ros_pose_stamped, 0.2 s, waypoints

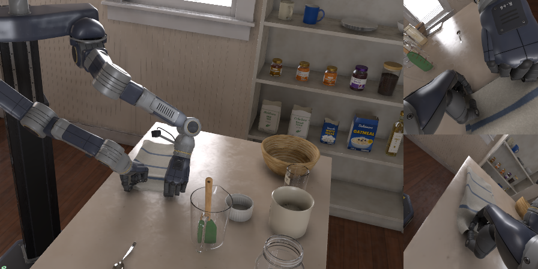R 432 239 -3, 3 8 -100, -58 81 5, 0, tips 16 35 107, 20 47 105, 7 44 64, -9 41 57, -21 40 52. L 507 337 -4, -12 -6 -99, -80 60 6, 7, tips 18 -27 106, 19 -55 108, 6 -44 74, -10 -40 67, -21 -39 60. Camera 1602 -218 904, -75 46 -48, 48 87 7
right_pose: {position: {x: 0.4319, y: 0.2393, z: -0.0035}, orientation: {x: -0.303, y: 0.952, z: 0.035, w: 0.026}}
right_gripper: {position: 0.0000}
right_thumb: {thumb_x: 0.0159, thumb_y: 0.0349, thumb_z: 0.1068}
right_index: {index_x: 0.0202, index_y: 0.0466, index_z: 0.1049}
right_middle: {middle_x: 0.0068, middle_y: 0.0437, middle_z: 0.0641}
right_ring: {ring_x: -0.0094, ring_y: 0.0408, ring_z: 0.0571}
right_little: {little_x: -0.0211, little_y: 0.0400, little_z: 0.0518}
left_pose: {position: {x: 0.5066, y: 0.3369, z: -0.0036}, orientation: {x: 0.447, y: -0.892, z: -0.001, w: 0.068}}
left_gripper: {position: 0.0074}
left_thumb: {thumb_x: 0.0179, thumb_y: -0.0269, thumb_z: 0.1064}
left_index: {index_x: 0.0190, index_y: -0.0549, index_z: 0.1083}
left_middle: {middle_x: 0.0065, middle_y: -0.0437, middle_z: 0.0742}
left_ring: {ring_x: -0.0098, ring_y: -0.0400, ring_z: 0.0665}
left_little: {little_x: -0.0212, little_y: -0.0394, little_z: 0.0597}

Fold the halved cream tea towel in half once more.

right_pose: {position: {x: 0.4316, y: 0.2399, z: -0.0088}, orientation: {x: -0.304, y: 0.952, z: 0.034, w: 0.026}}
right_gripper: {position: 0.0001}
right_thumb: {thumb_x: 0.0201, thumb_y: 0.0574, thumb_z: 0.0914}
right_index: {index_x: 0.0243, index_y: 0.0286, index_z: 0.0907}
right_middle: {middle_x: 0.0067, middle_y: 0.0441, middle_z: 0.0635}
right_ring: {ring_x: -0.0095, ring_y: 0.0410, ring_z: 0.0568}
right_little: {little_x: -0.0206, little_y: 0.0396, little_z: 0.0521}
left_pose: {position: {x: 0.5046, y: 0.3392, z: -0.0074}, orientation: {x: 0.443, y: -0.894, z: -0.003, w: 0.069}}
left_gripper: {position: 0.0000}
left_thumb: {thumb_x: 0.0184, thumb_y: -0.0374, thumb_z: 0.1024}
left_index: {index_x: 0.0210, index_y: -0.0459, index_z: 0.1023}
left_middle: {middle_x: 0.0064, middle_y: -0.0438, middle_z: 0.0728}
left_ring: {ring_x: -0.0098, ring_y: -0.0400, ring_z: 0.0645}
left_little: {little_x: -0.0215, little_y: -0.0395, little_z: 0.0591}
